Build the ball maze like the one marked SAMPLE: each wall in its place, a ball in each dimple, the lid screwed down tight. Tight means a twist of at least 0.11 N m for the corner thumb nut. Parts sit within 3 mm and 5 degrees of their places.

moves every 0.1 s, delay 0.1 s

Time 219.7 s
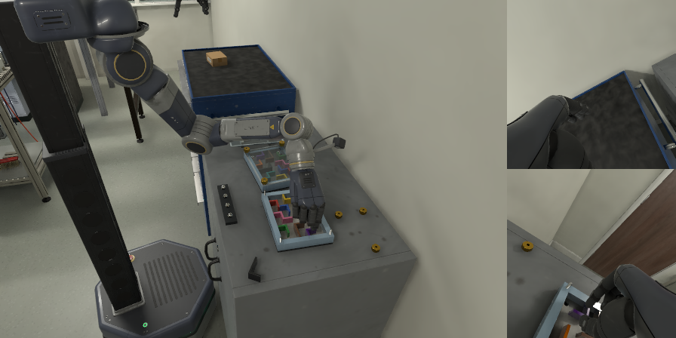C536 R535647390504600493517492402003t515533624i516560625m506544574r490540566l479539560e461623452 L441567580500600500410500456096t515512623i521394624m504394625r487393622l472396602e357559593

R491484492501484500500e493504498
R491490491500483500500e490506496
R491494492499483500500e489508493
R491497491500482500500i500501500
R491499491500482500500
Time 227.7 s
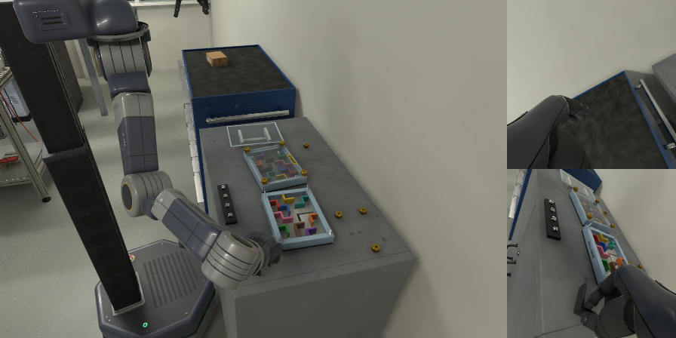C536 R500650359504599509540490591000t515539624i517554626m506544565r490542557l478541552e441618382 L441567580500600500410500456096t515512623i521394624m504394625r487393622l472396602e357559593

R506475512501508500500e497503503
R510477517501513500500
R512485521500515500500
R513494523500516500500
R514498524500516500500
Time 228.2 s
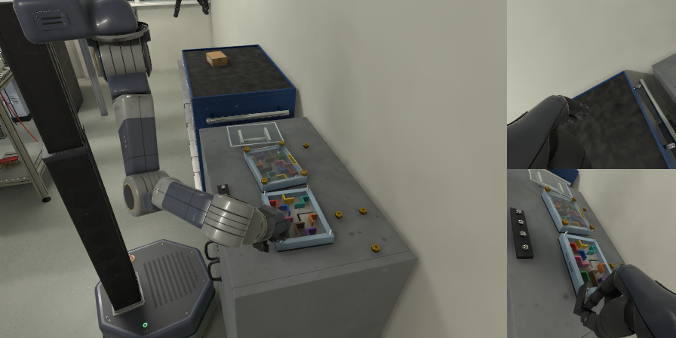C536 R506640369506599508560490580000t515539624i517554626m506545565r490543557l478541552e440623388 L442567580500600500410500456096t515512623i521394624m504394625r487393622l472396602e358559593

R513499523500516500500
R513500523500516500500
R513500523500517500500
R514500524500517499500
R515500524500516499500
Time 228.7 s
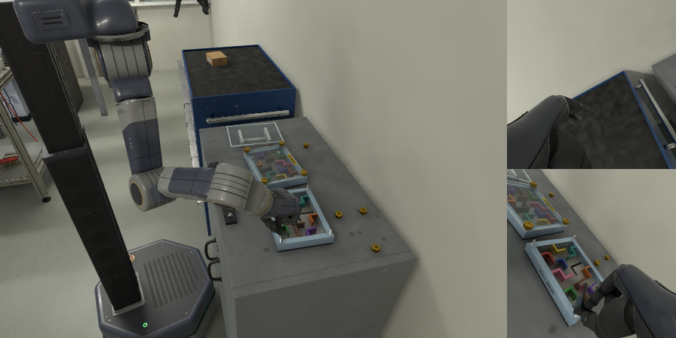C536 R514640382508600506582490557000t515539624i517554626m506545565r490543557l478541552e438629400 L441567580500600500410500456096t515512623i521394624m504394625r487393622l472396602e357559593

R515500524501516500500t502509498
R515500523501516500500
R515500523500516500500
R514500524500517500500
R514500524500517499500
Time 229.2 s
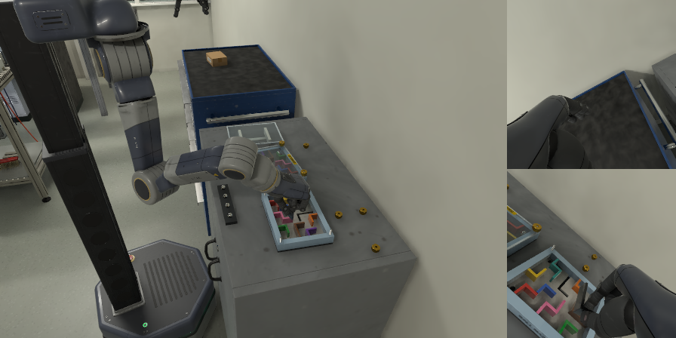C536 R522640394509600504594490532000t515539625i517554626m506545565r490543557l478541552e437632409 L441567580500600500410500456096t515512623i521394624m504394625r487393622l472396602e357559593

R514502522500516499500
R512509520500514500500
R509515516500511500500
R505515509500506500500
R501512502
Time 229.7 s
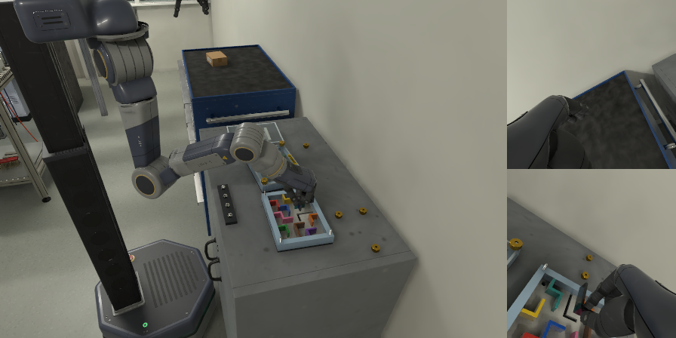C536 R529645405510600502599490507000t515539625i517554626m506545565r490543557l478541552e434634417 L441567580500600500410500456096t515512623i521394624m504394625r487393622l472396602e357559593

hold
R499501498
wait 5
R500500499
hold
R499500499
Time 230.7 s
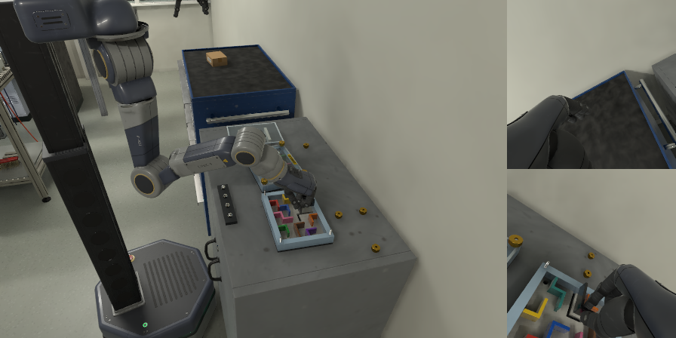C536 R529647404510600502599490506000t515539625i517554626m506545565r490543557l478541552e433635418 L441567580500600500410500456096t515512623i521394624m504394625r487393622l472396602e357559593

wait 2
R499502499
R499504498
R499506498
R499507499
R500508499
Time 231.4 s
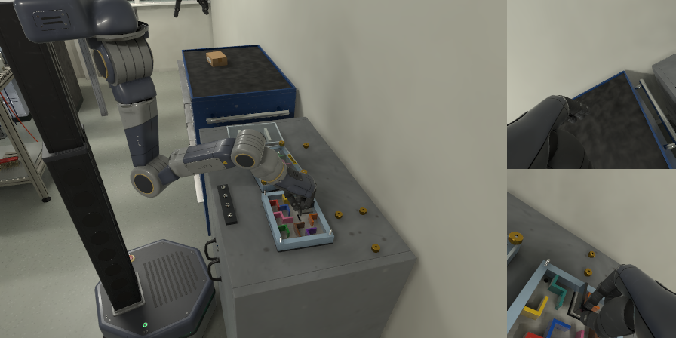C536 R529649404510600502599490506000t515539625i517554626m506545565r490543557l478541552e433635419 L441567580500600500410500456096t515512623i521394624m504394625r487393622l472396602e357559593

R500509499
R500506500t503509497
R500503500
hold
hold
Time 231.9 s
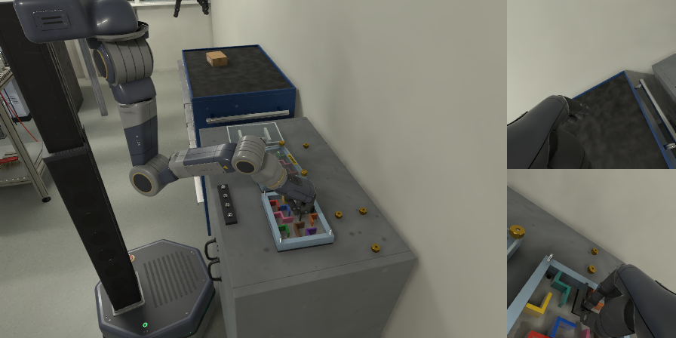C536 R530653404510600502599490506000t516539625i517554626m506545565r490543557l478541552e432635420 L441567580500600500410500456096t515512623i521394624m504394625r487393622l472396602e357559593

hold
R499501500500497498500
R499501500499496497500
hold
R499500500500499499500
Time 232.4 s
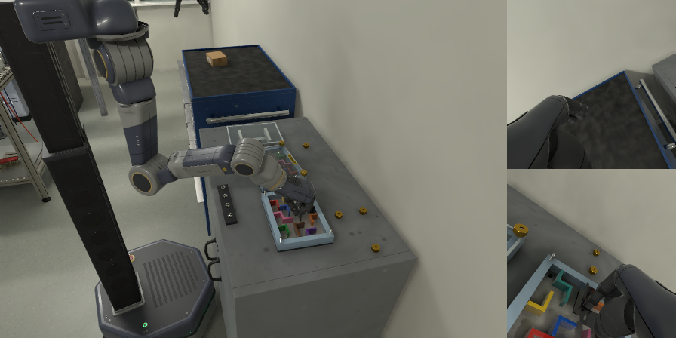C536 R530653404512599501599488510000t516539625i517554626m506545565r490543557l478541552e431635421 L441567580500600500410500456096t515512623i521394624m504394625r487393622l472396602e357559593

hold
hold
hold
R500500499501498500500
R499500499501497501500
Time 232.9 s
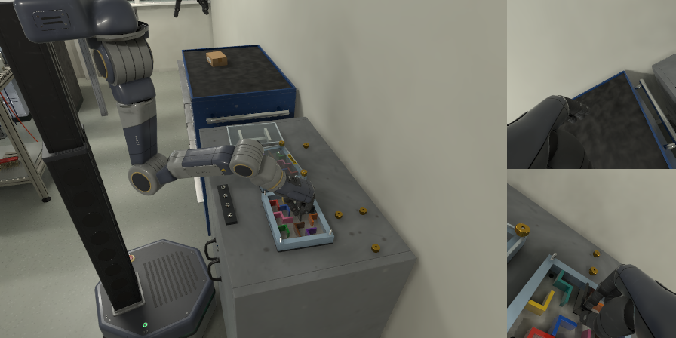C536 R530653405513599502599487511000t516539625i517554626m506545565r490543557l478541552e431635421 L441567580500600500410500456096t515512623i521394624m504394625r487393622l472396602e357559593

R499500499
R500500499500499500500
R500501499
hold
R499501499
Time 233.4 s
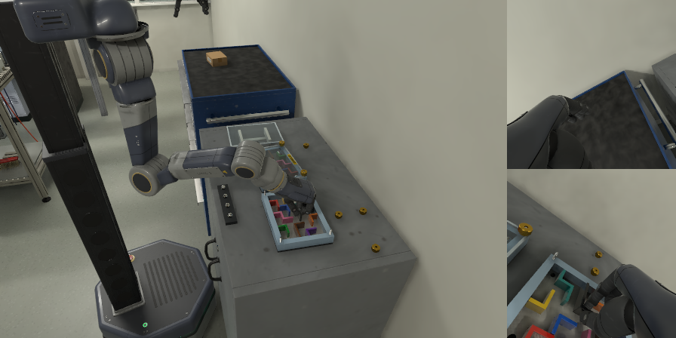C536 R530654404512599502598488514000t516539625i517554626m506545565r490543557l478541552e431635420 L441567580500600500410500456096t515512623i521394624m504394625r487393622l472396602e357559593

hold
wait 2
R499500499t501508497
R499501499
hold
R499501500
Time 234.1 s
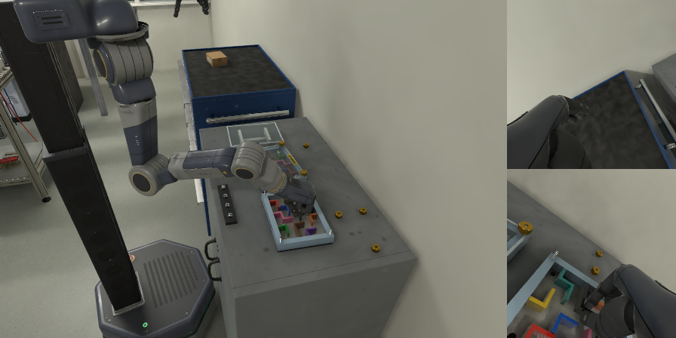C536 R530654404512599502598488514000t516539624i517554626m506545565r490543557l478541552e431635420 L441567580500600500410500456096t515512623i521394624m504394625r487393622l472396602e357559593

hold
hold
R499500499
hold
Rt500506498i500493498
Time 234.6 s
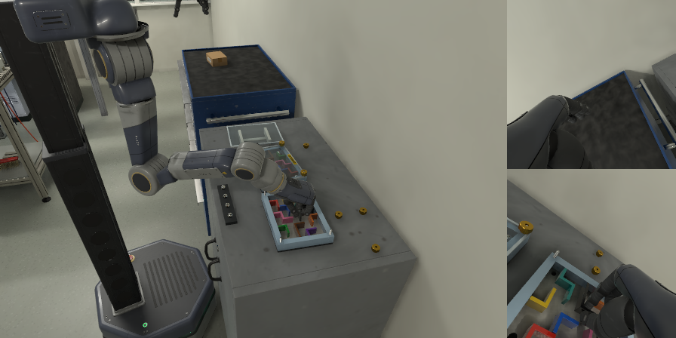C536 R530655404512599502598488514000t516539624i517554626m506545565r490543557l478541552e431635421 L441567580500600500410500456096t515512623i521394624m504394625r487393622l472396602e357559593

Rt500502499i500498499
Rt500499500i500501500
Rt501498500i501502500
Rt500497500i500503500
Rt501496500i500504500
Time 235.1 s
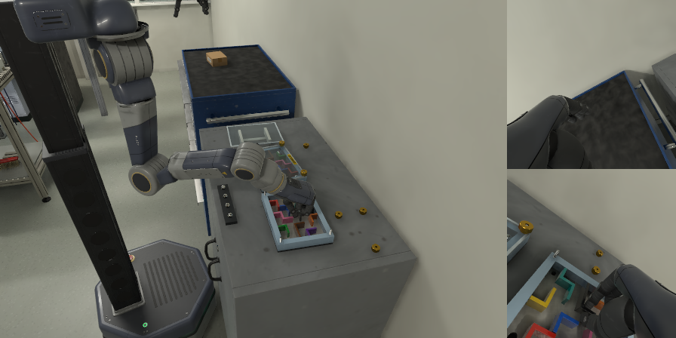C536 R530655404512599502598488514000t516537624i517556626m506545565r490543557l478541552e431635421 L441567580500600500410500456096t515512623i521394624m504394625r487393622l472396602e357559593

Rt500497500
Rt500499500m500500502r500500502l500500502
Rt499500500i499501500r500498503l501498503
Rm500498505r500499503l501497503
Rm500498505r501497504l500499502
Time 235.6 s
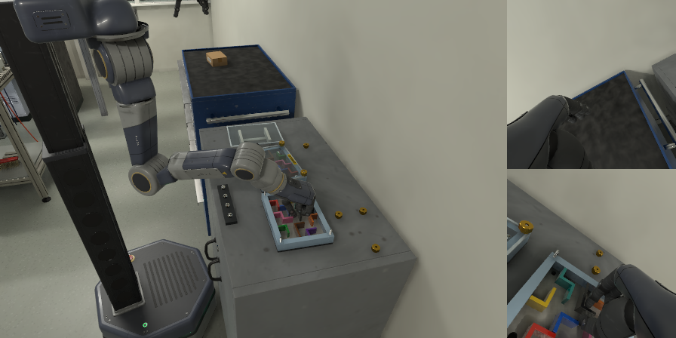C536 R530655404512599502598488514003t516534624i517560626m507545566r490542559l478541553e431635421 L441567580500600500410500456096t515512623i521394624m504394625r487393622l472396602e357559593

Rm500500503r501498504l500500502
Rm500500502l500500502
Rm500500502r500500502
R500498499m500500502l500500502
R500497499m500500502r500501501
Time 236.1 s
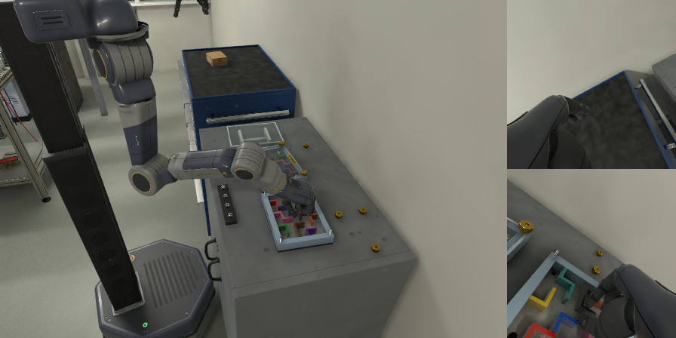C536 R530655404512599502598488514002t516534624i516560626m507543572r491539564l478539557e431635420 L441567580500600500410500456096t515512623i521394624m504394625r487393622l472396602e357559593

R499495499m500501502r500501501l500500502
R498493499r500501501
R499488499
R499483499
R497479499e505498489
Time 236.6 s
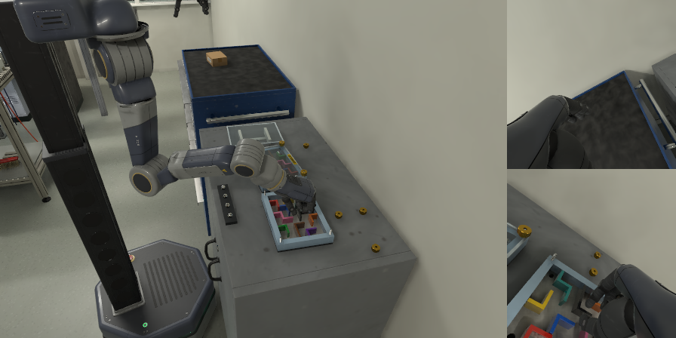C536 R529651404512599503598488514003t516534624i516560626m507544574r491540565l478539559e432635419 L441567580500600500410500456096t515512623i521394624m504394625r487393622l472396602e357559593

R492477500500500501500t499497500i499503500
R480479500t499491500i499508500
R468484501500500502500
R460491502
R457497502500499503500
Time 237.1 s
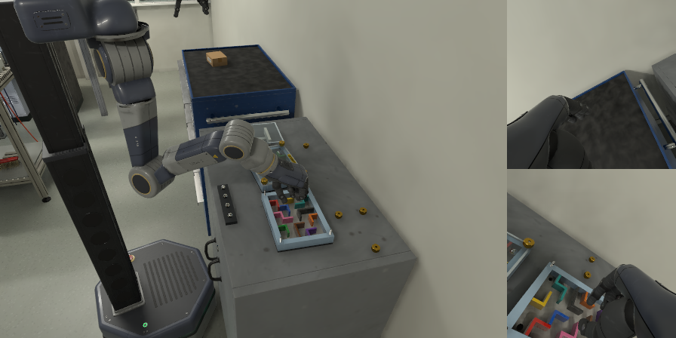C536 R521640404510599502599489514013t515527625i515566626m507544574r491540566l478539559e431635419 L442567580500600500410500456096t515512623i521394624m504394625r487393622l472396602e357559593

R456499501500499503500
R456500500500499503500
R456500500499500503500
R456502501499500503500
R459509500500499503500
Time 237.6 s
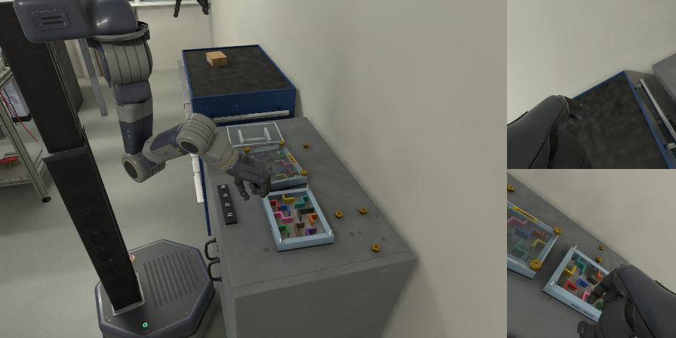C536 R498639405507600501599493514016t514525624i515568626m507544574r491540566l478539559e421635436 L441567580500600500410500456096t515512623i521394624m504394625r487393622l472396602e357559593

R466517500i500500499
R478523500500500502500
R489524500
R496520499i500501500
R499514499
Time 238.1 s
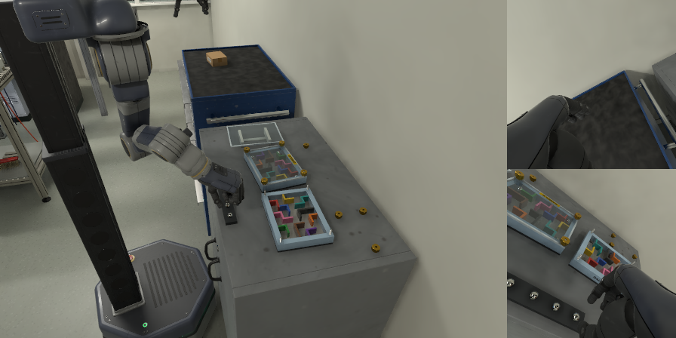C536 R483648406503600501599497515016t514525624i515568625m507544574r491540566l478539559e415630454 L441567580500600500410500456096t515512623i521394624m504394625r487393622l472396602e357559593

R500507498
R500502499
hold
hold
R500504498
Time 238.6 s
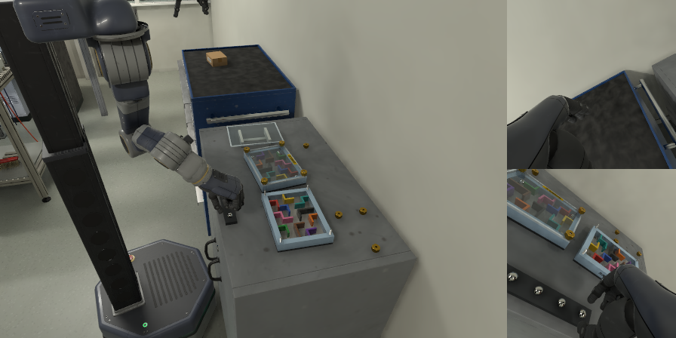C536 R483652406503600501599497515016t514525624i515568625m507544574r491540566l478539559e414629455 L441567580500600500410500456096t515512623i521394624m504394625r487393622l472396602e357559593

R501508497
R501510497
R501509498
R500505499
hold
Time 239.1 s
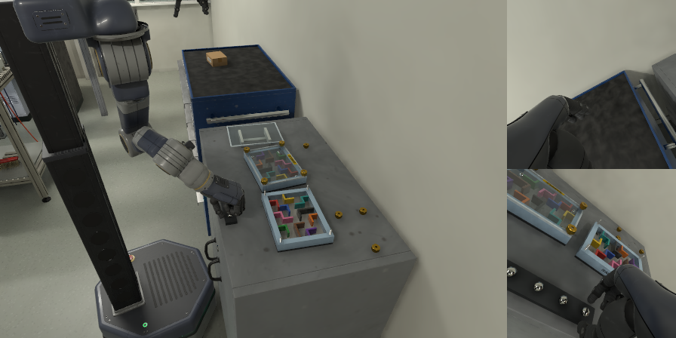C536 R483656406503600501599497515016t514525624i515568625m507544574r491540566l478539559e413629456 L441567580500600500410500456096t515512623i521394624m504394625r487393622l472396602e357559593

hold
Rt501505500i500497500
Rt501506500i500496500
hold
Rt500505500i500496500
Rt500504500i500496500
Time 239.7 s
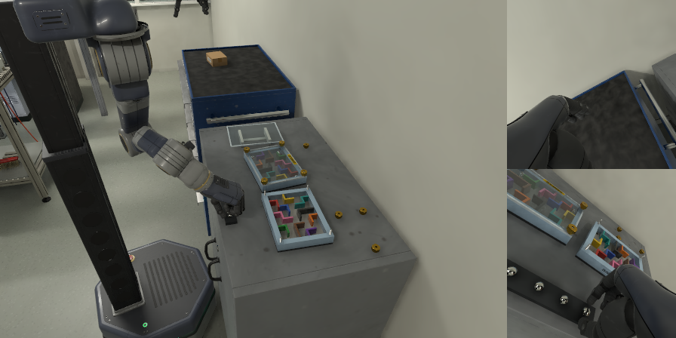C536 R483656406503600501599497515009t515530624i515565625m507544574r491540566l478539559e413629456 L441567580500600500410500456096t515512623i521394624m504394625r487393622l472396602e357559593

Rt500504500i500496500
Rt500504500i500496500
Rt500505500i501496500
Rt500501500i500499500
Rt500505498i500496498m500500499
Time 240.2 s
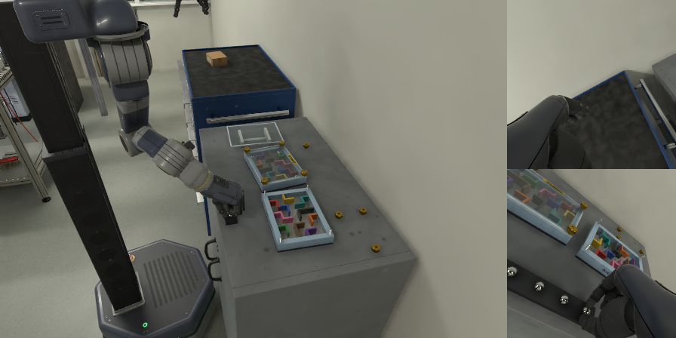C536 R483656406503600501599497515002t515535625i516560626m507544574r491540566l478539559e413629456 L441567580500600500410500456096t515512623i521394624m504394625r487393622l472396602e357559593

Rt500506498i500495498m500500497r500500497l501501498
Rt500507498i501494498
Rm500500497l501500497
Rm500500497r499500497l500500498
Rt501506498m500500497l500500498
